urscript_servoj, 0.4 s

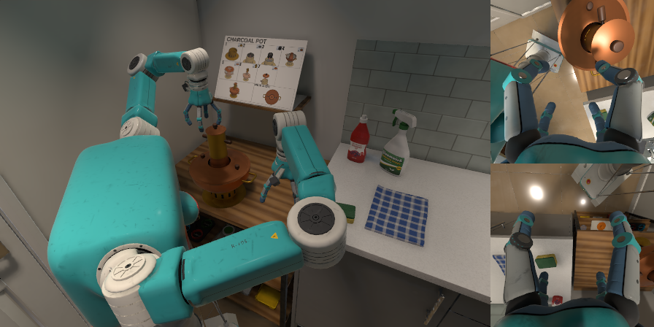R joints 98 31 -65 91 101 -99 -8, 417 -32 343, 0 0 -100, 0 100 0, 126, tips 0 -73 123, 72 0 123, 0 72 123, -72 0 123. L joints 125 103 -88 133 -51 101 128, 255 338 425, -1 1 -100, 33 94 0, 88, tips 0 51 123, 51 0 123, 0 -50 124, -50 0 123. Torso joints 502. Base. Camera 162 -586 882, 20 79 -58, 96 -29 -6
servoj([1.7078, 0.5468, -1.1372, 1.5928, 1.7685, -1.7328, -0.1457]) # right
rq_move(0) # right
set_thumb([0.000, -0.073, 0.123]) # right
set_index([0.072, 0.000, 0.123]) # right
set_middle([0.000, 0.072, 0.123]) # right
set_ring([-0.072, 0.000, 0.123]) # right
servoj([2.1849, 1.7907, -1.5307, 2.3183, -0.8861, 1.7552, 2.2257]) # left
rq_move(76) # left
set_thumb([0.000, 0.051, 0.123]) # left
set_index([0.051, 0.000, 0.123]) # left
set_middle([0.000, -0.050, 0.124]) # left
set_ring([-0.050, 0.000, 0.123]) # left
set_torso([0.502])
set_base([0.000, 0.000, 0.0000])

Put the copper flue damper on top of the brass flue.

servoj([2.2575, 1.6846, -1.4566, 2.3712, -0.7431, 1.7187, 2.3974]) # left
rq_move(74) # left
set_thumb([0.000, 0.052, 0.123]) # left
set_middle([0.000, -0.051, 0.123]) # left
set_ring([-0.051, 0.000, 0.123]) # left
